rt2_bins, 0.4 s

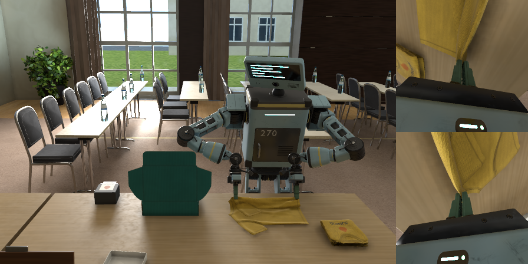R 321 -257 61, 43 0 -90, 90 1 43, 4. L 310 80 60, 43 0 -90, -90 -1 -43, 4. Base. Camera 2015 -467 941, -96 0 -29, 0 100 1

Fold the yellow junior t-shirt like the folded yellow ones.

0 103 128 107 128 119 128 255 104 128 108 127 119 128 255 128 128 128
